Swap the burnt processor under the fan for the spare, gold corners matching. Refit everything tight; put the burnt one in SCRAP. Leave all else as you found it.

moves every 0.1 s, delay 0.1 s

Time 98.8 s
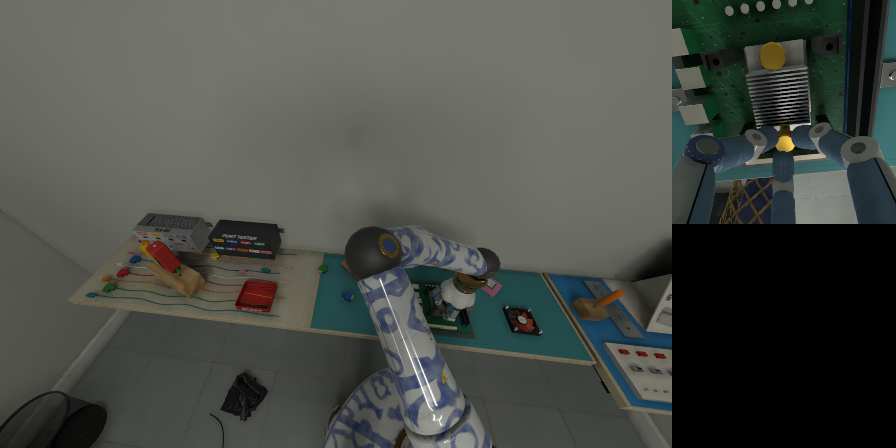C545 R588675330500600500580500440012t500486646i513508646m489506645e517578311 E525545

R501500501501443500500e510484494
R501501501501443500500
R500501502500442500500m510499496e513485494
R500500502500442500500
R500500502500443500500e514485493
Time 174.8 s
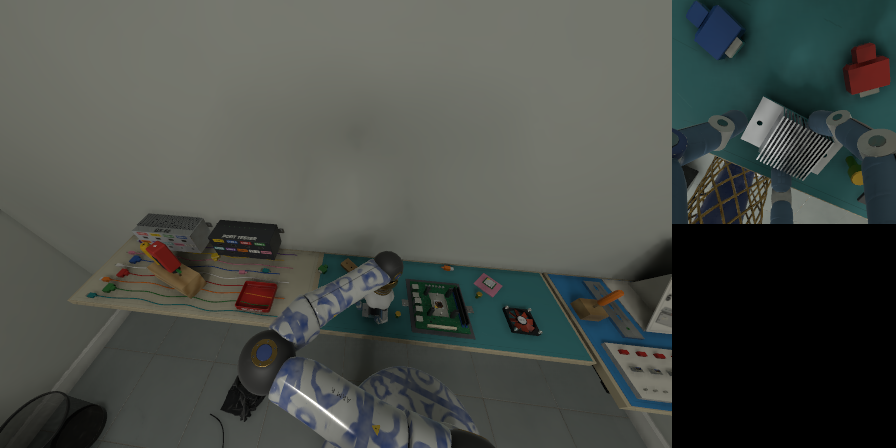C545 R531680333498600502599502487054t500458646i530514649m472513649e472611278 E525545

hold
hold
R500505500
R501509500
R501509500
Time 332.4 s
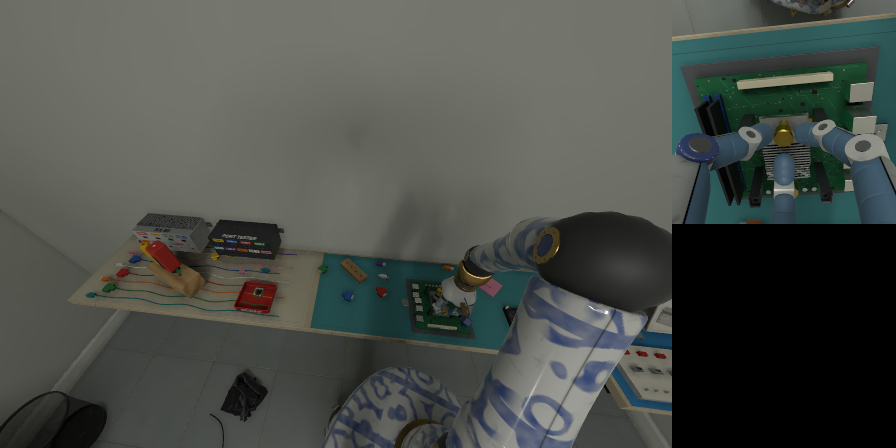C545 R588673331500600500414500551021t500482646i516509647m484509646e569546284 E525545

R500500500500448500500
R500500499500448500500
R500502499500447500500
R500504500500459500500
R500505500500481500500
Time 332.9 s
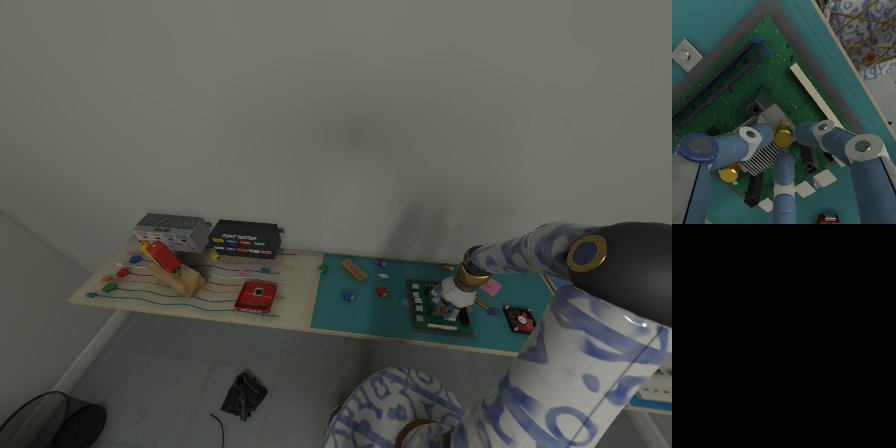C545 R588674330500600500410500457021t500482646i516509647m484509646e576547281 E525545

R499504500
hold
hold
hold
Rt500504500i496498500m504498500
hold
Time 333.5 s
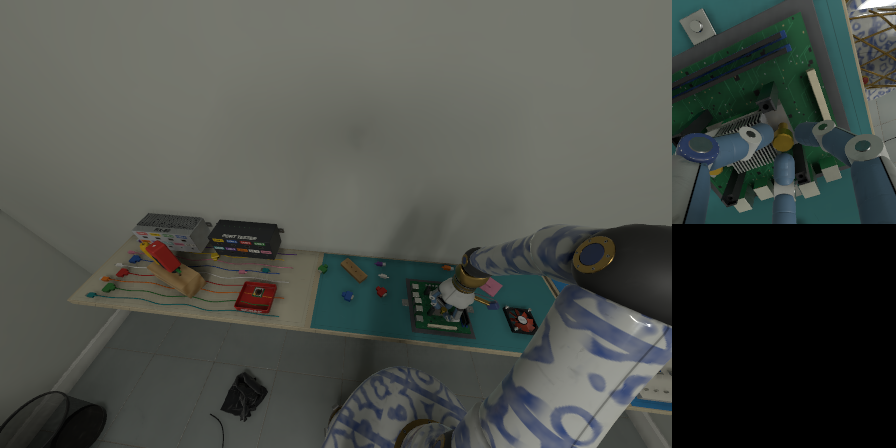C545 R587675330500600500414500449021t500482646i516509647m484509646e576548282 E525545

Rt500502500i498499500m502499500
Rt500504498i494497497m505497497
Rt500510494i486492491m513492492
Rt500515492i481489487m518489488
Rt500515492i481489487m517490488
Rt500512494i484490490m514492491
R500499500500512500500t500510495i488492493m510494494
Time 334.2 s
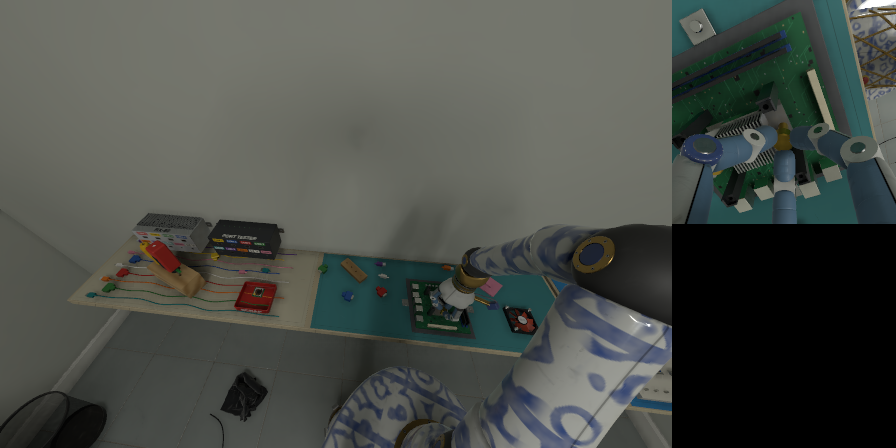C545 R587675330500600500414500449011t500485645i512507645m490506644e576548282 E525545

R501499500500534500500
R501500500500549500500i487492492m509493494
R501500500500554500500m508491494
R500500500500555500500t500511494i483494490m510489492
R500500499500555500500t500509496i484496492m507490495
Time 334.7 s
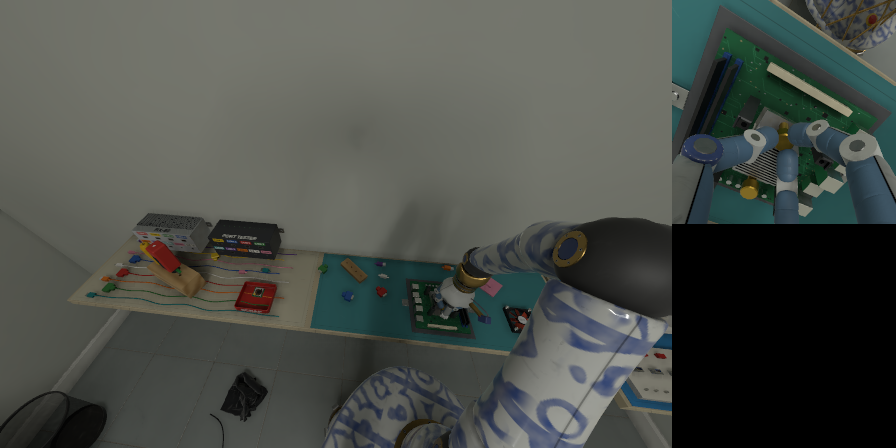C545 R588675331500600500402500521010t500486645i514504645m492508644e572547284 E525545

R500501499500555500500t500503499i491501497m500493499e484500509
R501502500500555500500t500497502i498503500m499497500
R501503500499555500500i497502499m500497499
R501503499499555500500
R500504499500554500500
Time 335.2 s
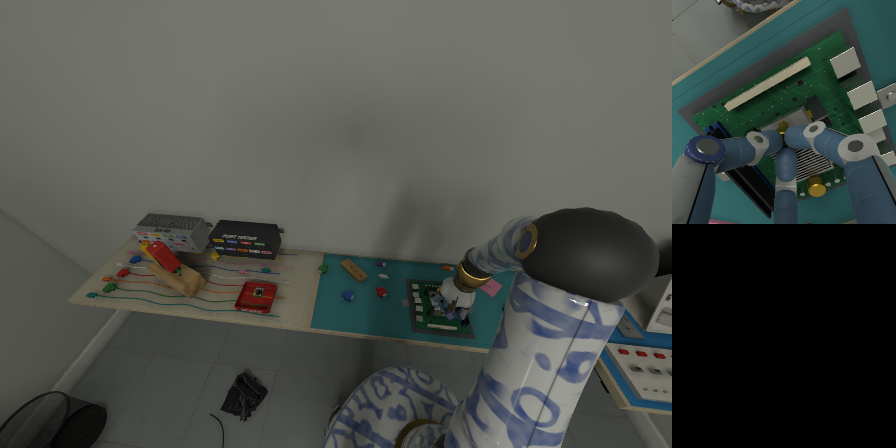C545 R588675331500600500469500595006t500490643i511503644m492507644e564547287 E525545

R500504499500554500500
R500503498500555500500
R500503498500555500500i497502500
R500503498499555500500e483506509
R500503498499555500500
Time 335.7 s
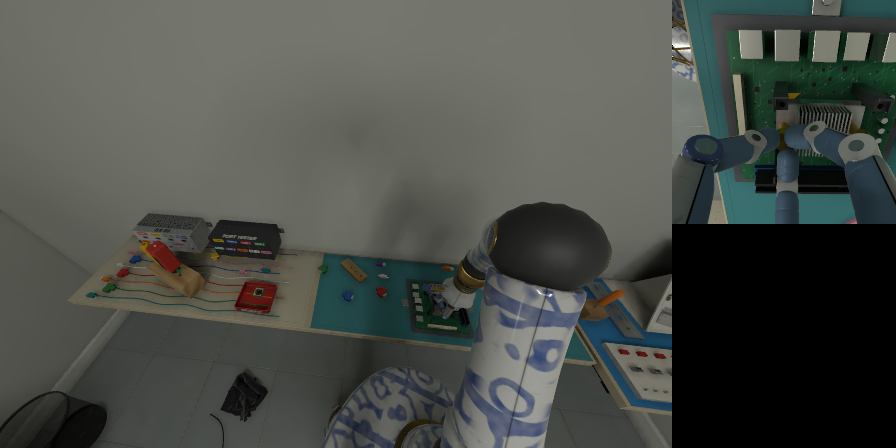C545 R588675330500600501566499575009t500487644i512503644m492509643e557548290 E525545

R500503498500554500500m499496500
R499502498500554500500
R499502498499555500500
R499503499499555500500i495503499
R499503499500554501500m499497500e481509511
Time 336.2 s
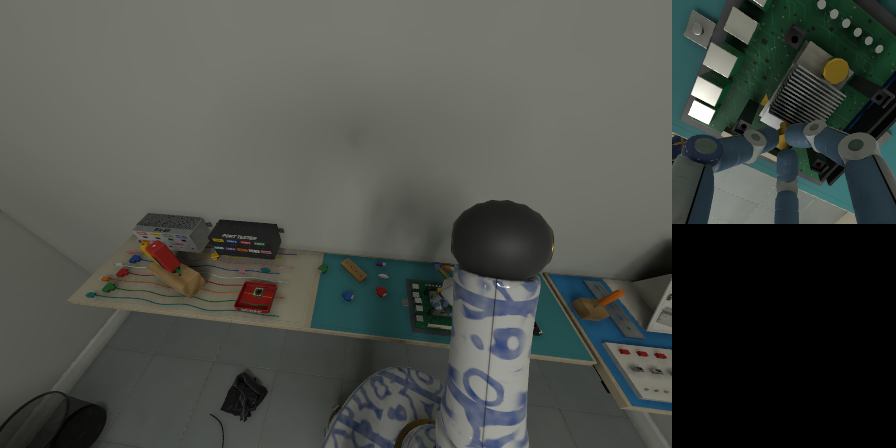C545 R588675330500600500596500472009t500487645i512502644m492509643e546551295 E525545

R499503498500555500500
R498503498499555500500
R498503499499555501500
R499503499499542501500
R499502499499520500500t500501499
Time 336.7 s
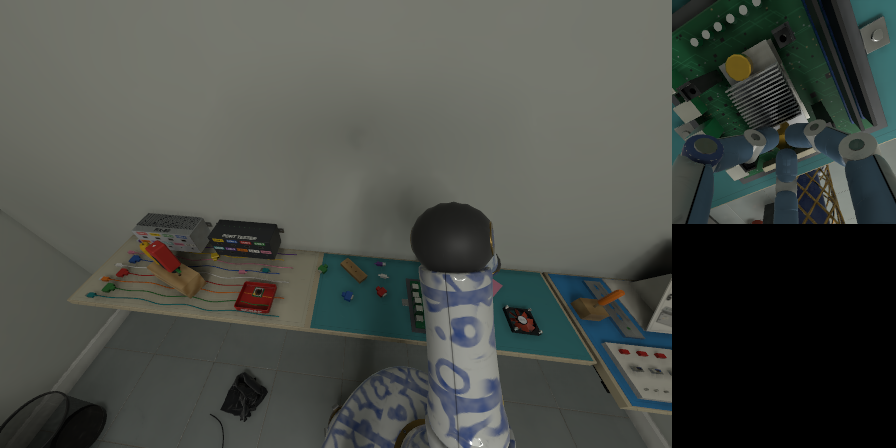C545 R588675330500600501536501407009t500487645i513502644m491508643e538555299 E525545

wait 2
Rt500501500
Ri497502500m500499500
Rt500500501i500500501m501500500
R498500498t500499500i501501500m499501500
R498498498
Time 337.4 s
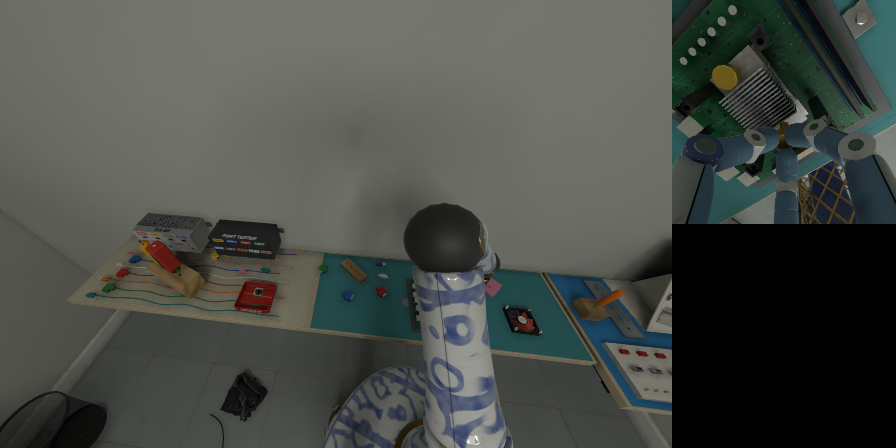C545 R588674330500600500527500404010t500486645i514502644m491508644e536556300 E525545

R499494499
R500488500m499500500
R500489500t500498501i501502501m497500501
R500495499t500497501i502504502m495501502
Rt500496501i503505502
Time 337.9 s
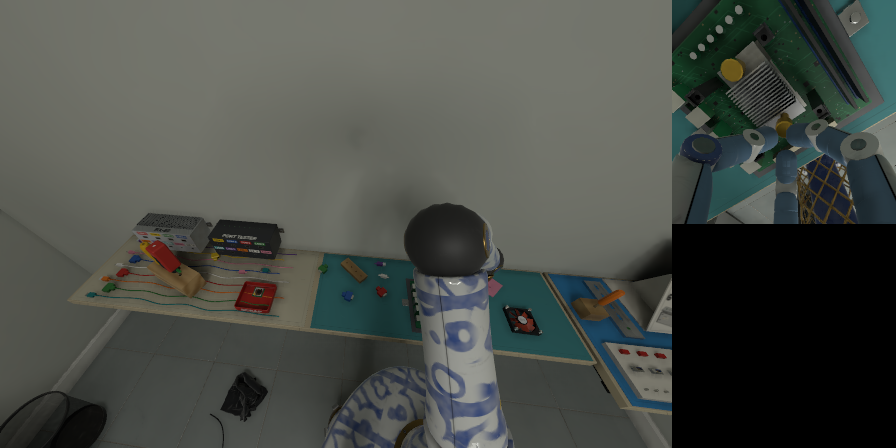C545 R588670330500600500527500404012t500485645i514504644m489508644e535554298 E525545

Rt500497501i502505502m496501502
Rt500498501
R501497500500498500500t500493501i506505501m493503501
R503491500500493500500t500488501i511507501m489506501
R509488499500486500500t500484500i515509500m485508500
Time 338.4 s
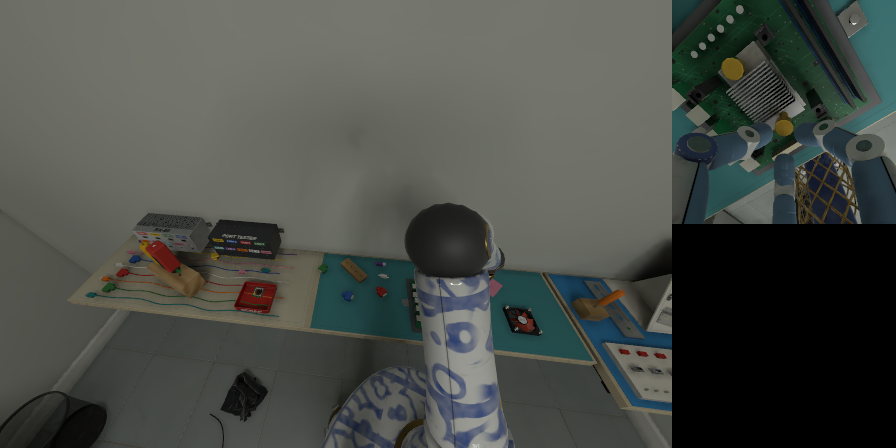C545 R588669330500600500532500405030t500476647i520511647m481511646e536553296 E525545

R516491499500480500500t500482500i516509500m483509500
R522495499500474500500t500482500i517510500m483510500
R527497498500469500500t500481500i517510500m483510500
R529499497500467500500t500482500i517510500m483510500
R529501498501466500500t500482500i517510500m483510500
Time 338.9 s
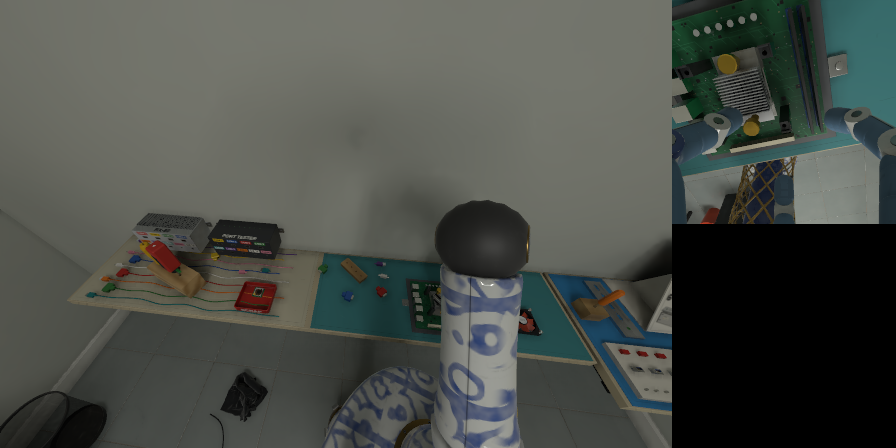C545 R599666329500600500570500428080t500451647i541524647m459524647e544552295 E525545

R529502498501466500500t500487500
R530502498500466500500
R530502498500466500500
R529503498500466500500
R529504497501466500500e523506502
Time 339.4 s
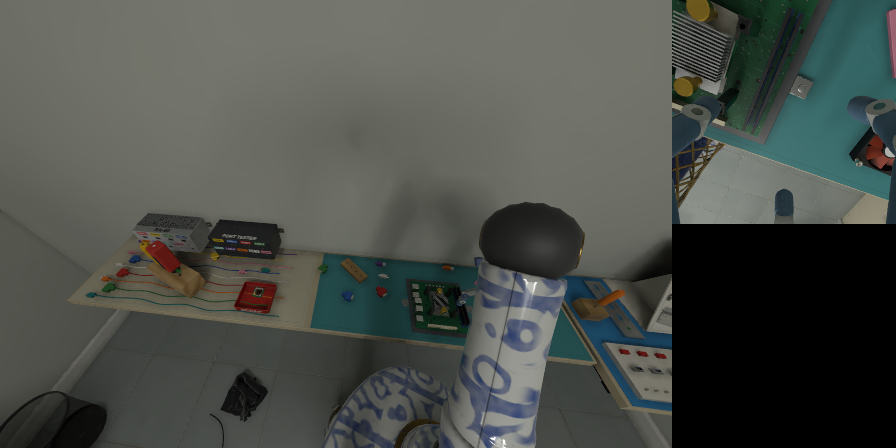C545 R615667328500600500599500485112t500436647i555532647m445532647e559553296 E525545

R529504498501466500500e523507501
R529504498500466499500
R529505497500466499500
R529505498501466500500
R529506498501466500500
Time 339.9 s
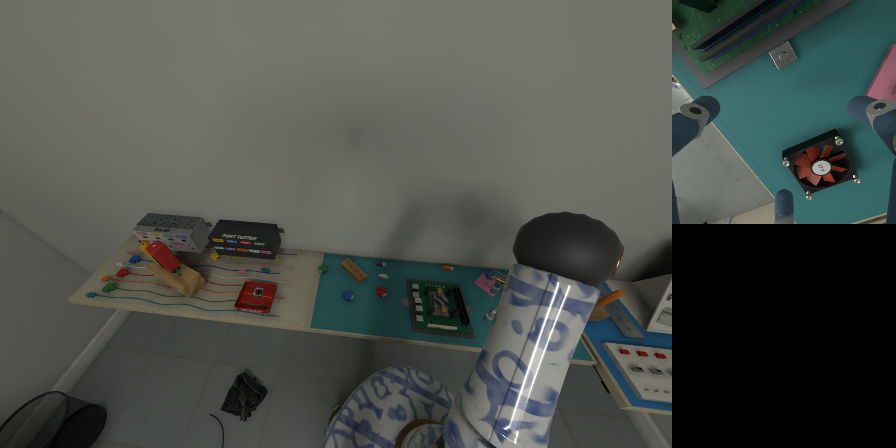C545 R632670327500600500585500553112t500436647i556532647m445532647e576558296 E525545

R529506498500466500500
R528506498500466499500
R528506498501467499500
R527507497501468500500
R524508498500471500500
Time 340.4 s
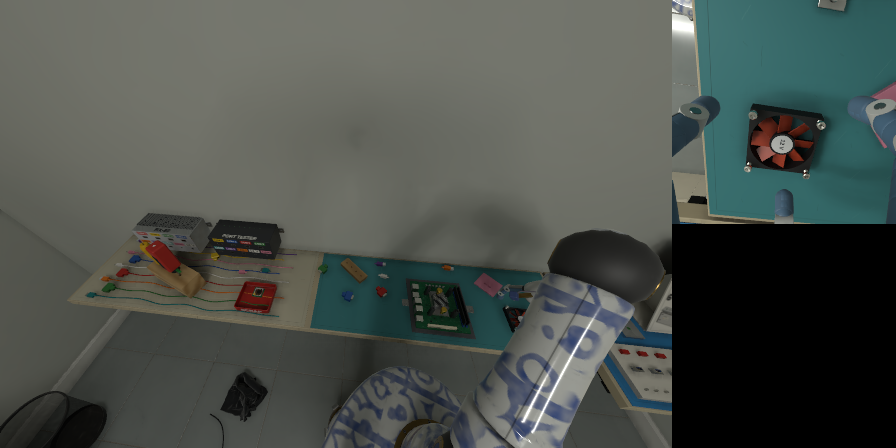C545 R648674326500600500536500593112t500436647i556532647m445532647e590564293 E525545

R518508499500477500500
R511506499500485499500
hold
R500500500500499500500
hold
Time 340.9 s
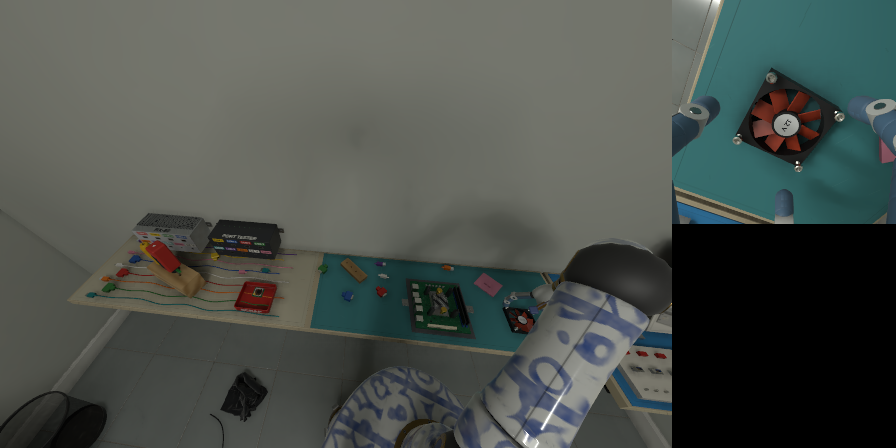C545 R653676325500600500513500599112t500436647i556532647m445532647e595567292 E525545

hold
R500512500
R500523501
R500522501
R500515500
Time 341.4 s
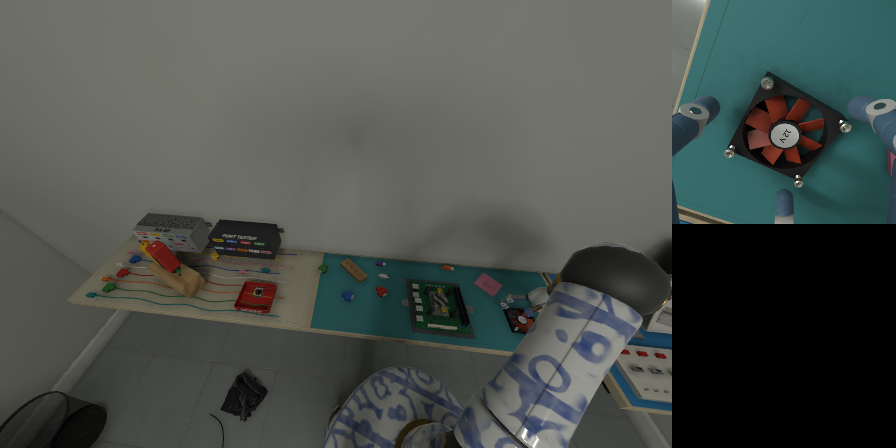C545 R653683326500600499513501599112t500436647i556532647m445532647e596570293 E525545

R500507499
hold
hold
hold
Rt500508500i496498500m504497500
Rt500513500i492495500m509494500
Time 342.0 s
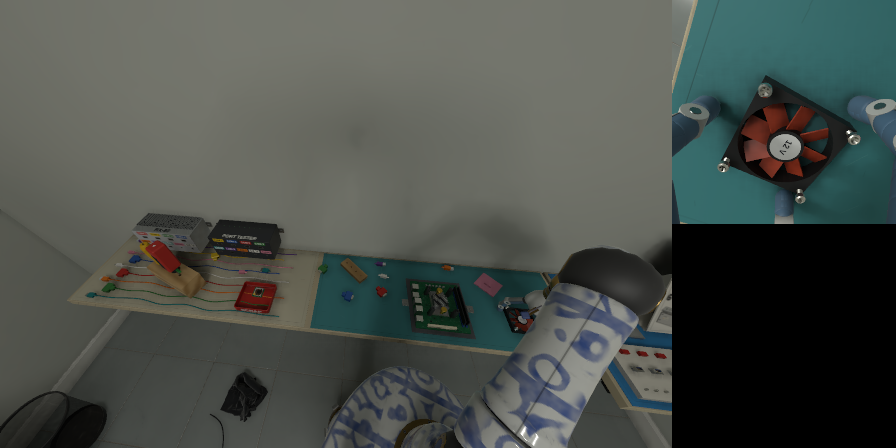C545 R653685325500600500513500599112t500436647i556532647m445532647e598572294 E525545

Rt500513500i491495500m510494500
Ri491495500m510494500
Ri491495500m509495500
Rt500502500i501501500m500501500
Rt500504500
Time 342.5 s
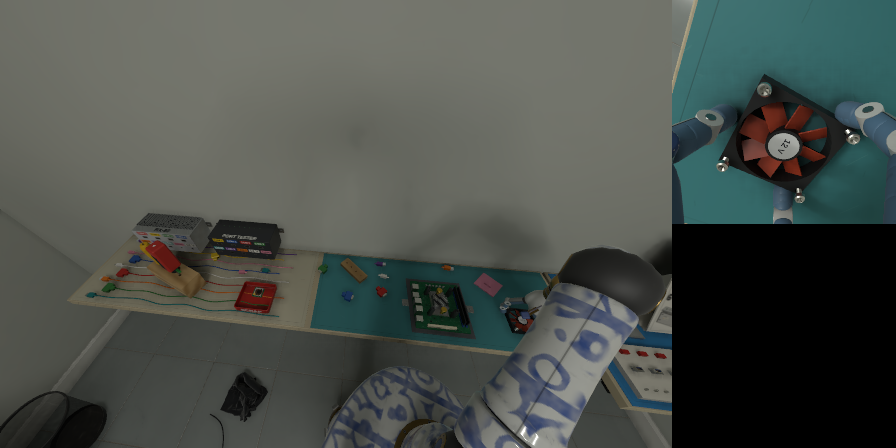C545 R653685325500600500513500599088t500450647i547526647m454525647e598572294 E525545

Rt500495500i499500500m502500500
Rt500497500i493496500m507496500
Rt500501500i487493499m513493499
Rt500509499i483491498m517491498
hold
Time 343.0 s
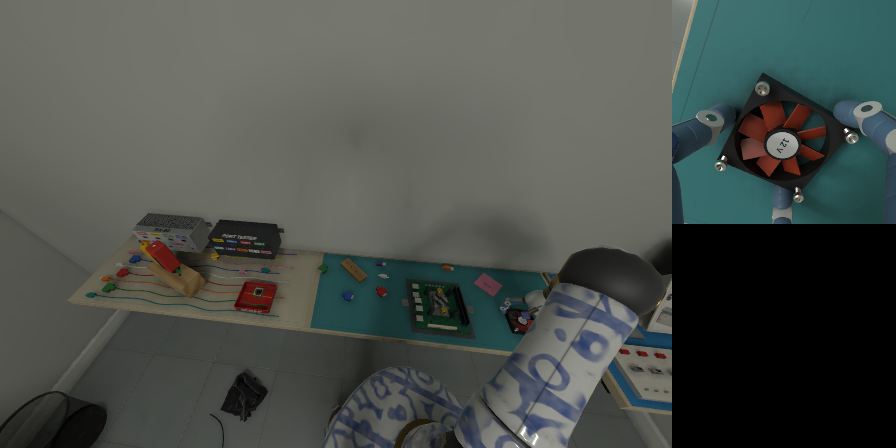C545 R653685325500600500513500599085t500450647i547524647m455523647e598572294 E525545

hold
hold
Ri484494498
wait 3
R500499500
R500498500
R500496500m516495497
R500494500
R500489500i484495498
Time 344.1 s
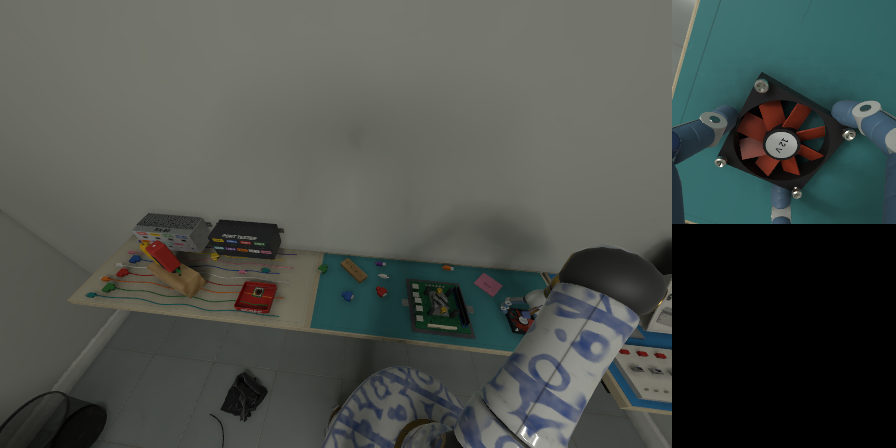C545 R653684325500600500513500599084t500451647i546524647m456522647e597572294 E525545

R499481500m516496498
R494476501
R484476503
R471478506
R460482508500499500500i483495498e470477499
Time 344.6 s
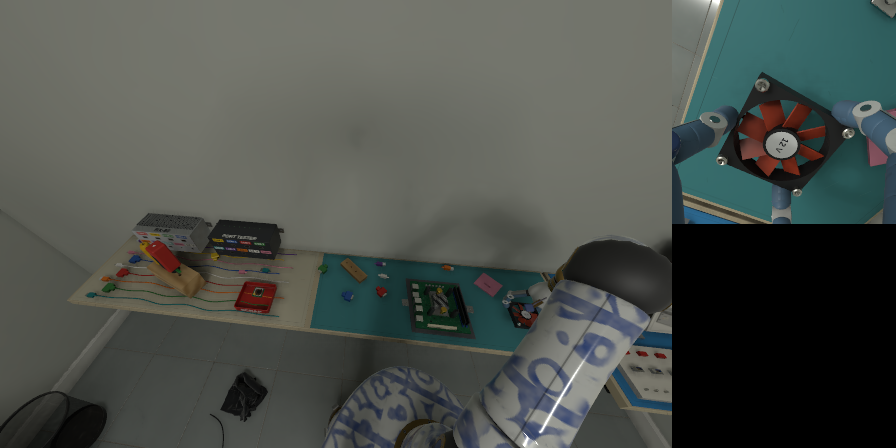C545 R648674326500600500513500599084t500451647i547524647m456522646e593565291 E525545

R454486509e468478500
R452489510
R451491510
R450493510
R450494510
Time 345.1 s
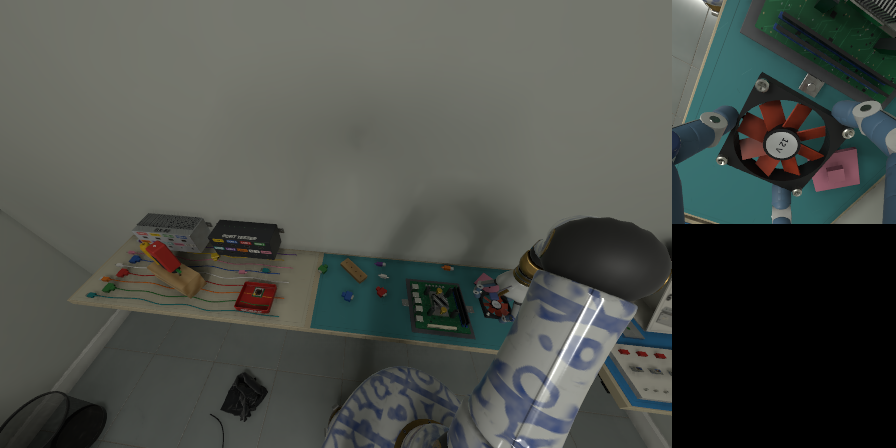C545 R620667332501600500512500599084t500451647i547524647m456522646e573552290 E525545

R450496510
R451498510500499501500m517496498
R452499510
R458501508
R468504506
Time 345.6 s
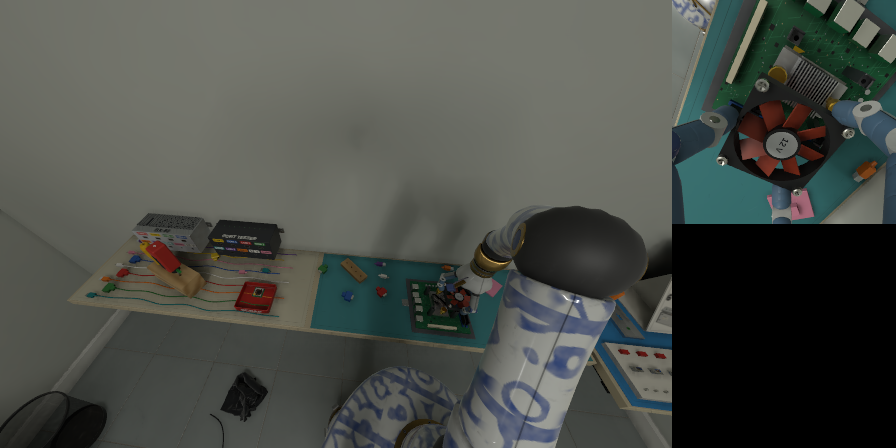C545 R596666337500600500511500599084t500451647i547524647m456523646e562548288 E525545

R481504504
R492502501
hold
Ri483496498
hold
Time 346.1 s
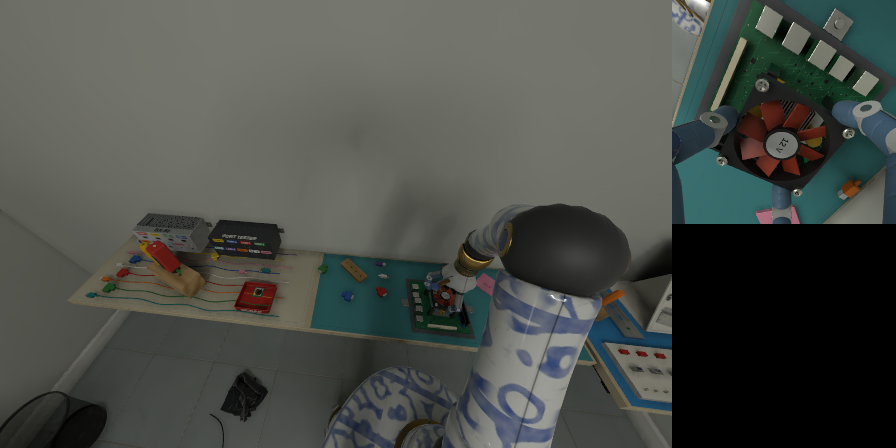C545 R589667338500600500511500599084t500452647i547524647m456523646e559547288 E525545

R501502501
R502506503m517496498
R502508504499499500500
R501507503
R501505501500500500500
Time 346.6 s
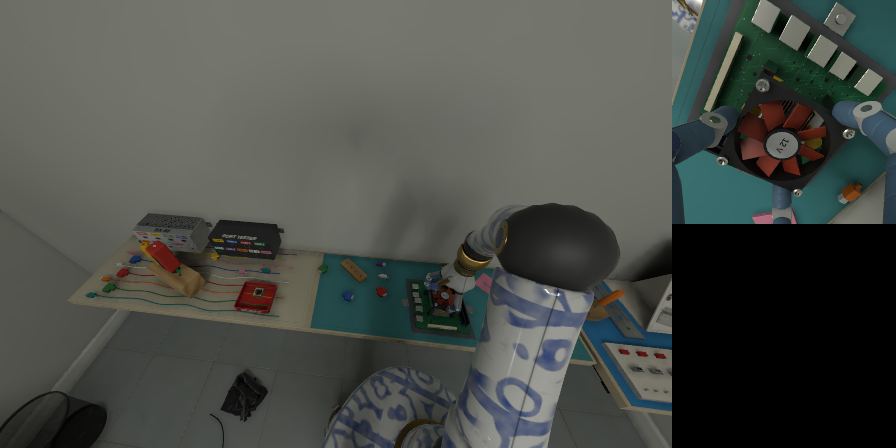C545 R589670339500600499510501599084t500452647i547524647m456523646e560549291 E525545

R501503501
R500502501
R499501500t500504499m517496498
R498501500
R498501499
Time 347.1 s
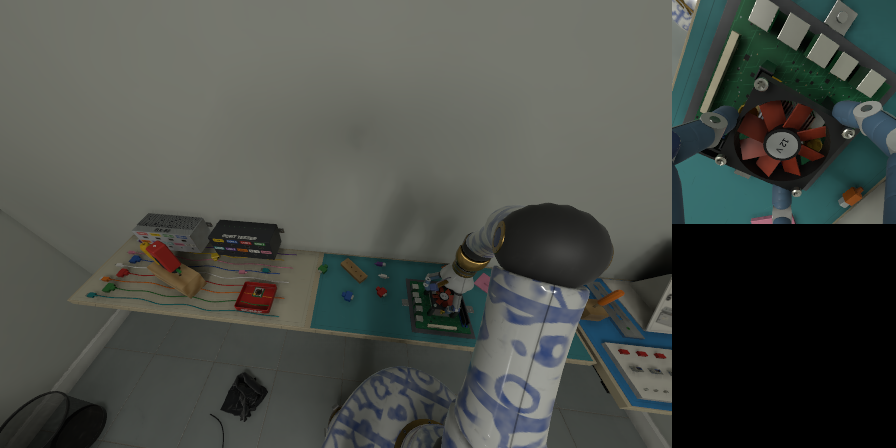C545 R589672340500600500511500599084t500452646i547524647m456523646e560550292 E525545

R500501498
R501501498t500504500i482496498m517497498
R502500500i483496498m517496498
R501500501
hold
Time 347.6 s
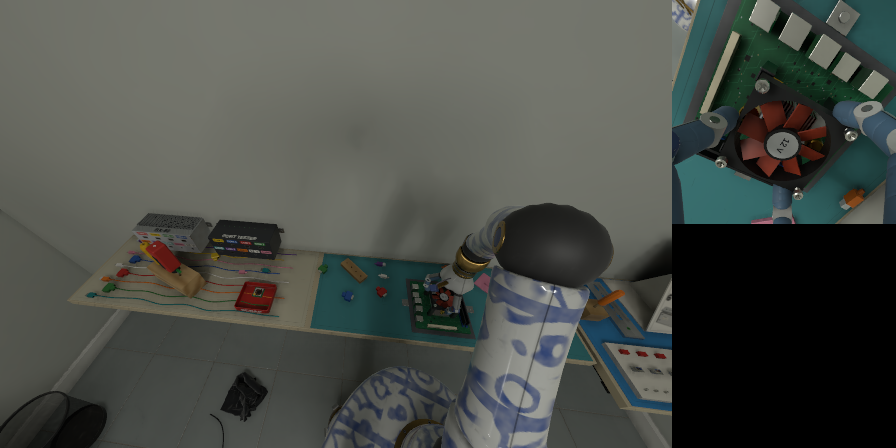C545 R590672339500600499511501599084t500452646i547525646m456523646e560550292 E525545

R500500500i482495498
hold
Ri482496499
hold
R500500500
Ri482495498
Rt500502500i491498500m509498500
Rt500501500i500500501m501500500
Rt500499500i501501500m499501500
Rt500498500i501501500m499501500
Rt500497500i501501500m498501500
Rt500497500i502502500m498502500
Rt500490500i507506500m493505500
Rt500487500i510507500m490507500
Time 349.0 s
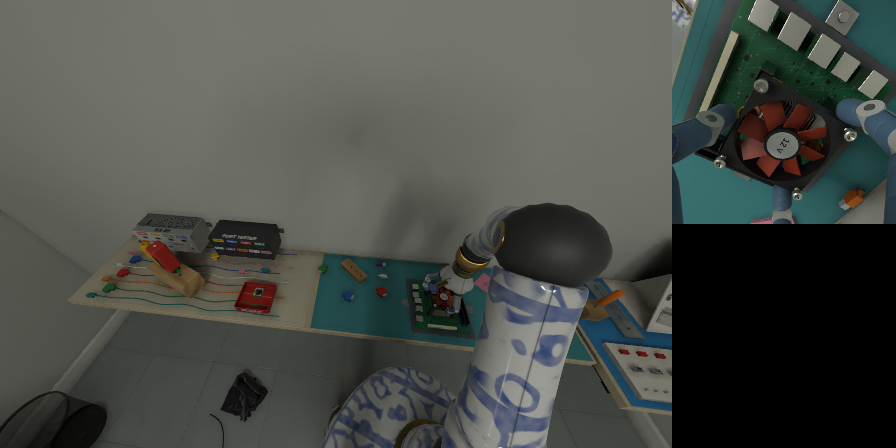C545 R589672340500600499511501599094t500447647i551527647m452526647e560550292 E525545

Ri507505500m492506500
Ri502502500
hold
Ri498500499
hold
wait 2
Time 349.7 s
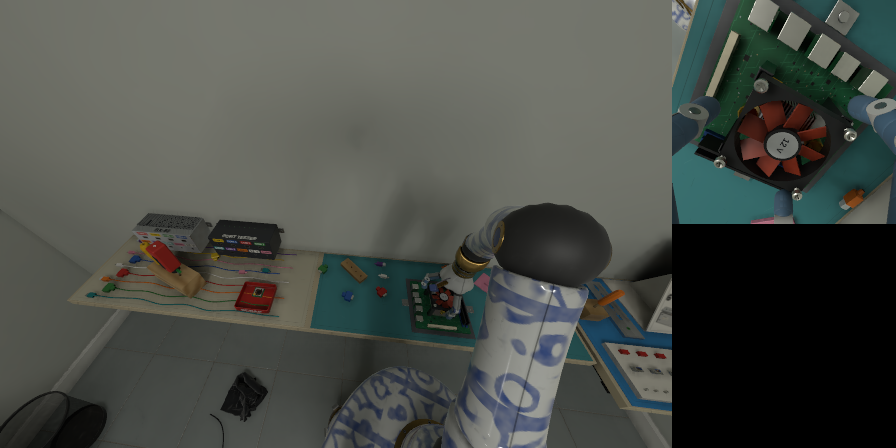C545 R589672340500600499511501599112t500436646i555532646m444531647e560550292 E525545

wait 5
R500498500
R500494500
R500488500
R500481500
R500475499
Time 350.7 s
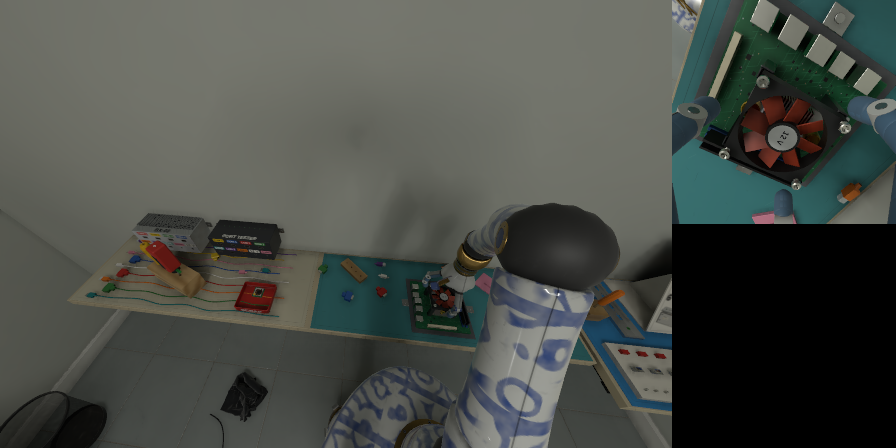C545 R589668340500600500511500599112t500436646i555532646m444531647e559549291 E525545

R500472500
R500478500
R500490500
hold
R500500500
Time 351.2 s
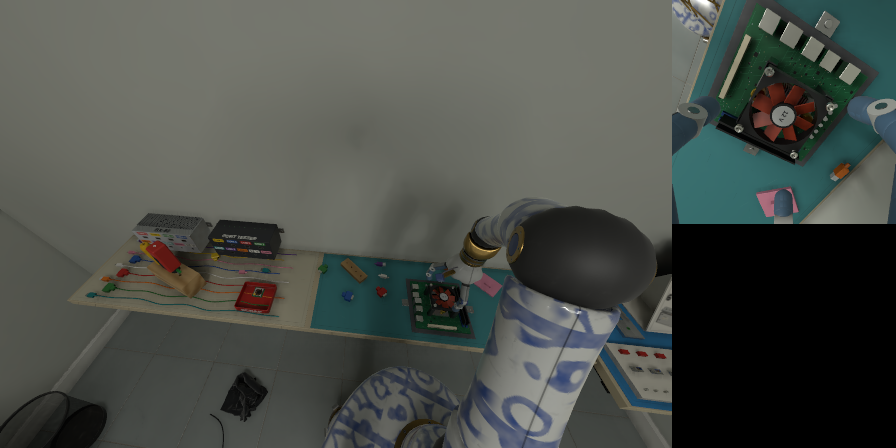C545 R589658340500600500511500599112t500436646i555532646m444532647e558545284 E525545

hold
B500502500
B499506500
B498512500
B497518500
B496524500
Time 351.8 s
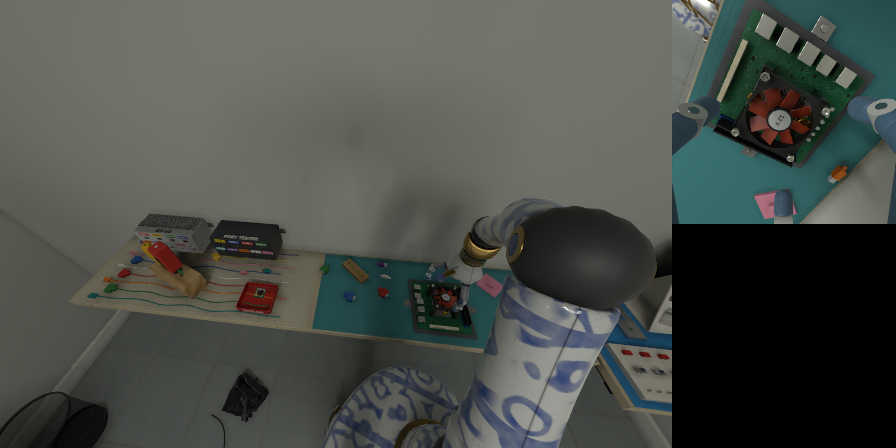C545 R589658340500600500511501599112t500436646i555532646m444532647e556545285 E525545

B495529500
B494534500
B494538501
B493541501
B493544500
